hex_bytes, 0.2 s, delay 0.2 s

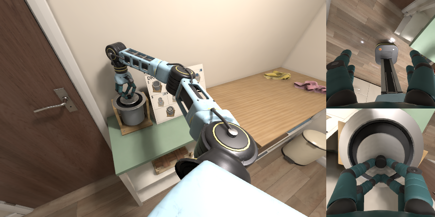R -198 372 536, 0 100 0, -73 0 -68, 16, tips 19 -16 131, 19 17 131, -19 6 128, -19 -5 128. L -402 236 51, 0 100 0, 57 0 82, 112, tips 19 66 131, 19 -66 131, -19 -66 131, -19 66 131. Base. Head -56 41. Camera 568, 0 66 75, 100 0 0

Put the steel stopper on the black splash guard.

80A80C816800800800FD68008008008008008008008008008008008008007FB800800800800000800800800800800800800800800800800800800800800800800
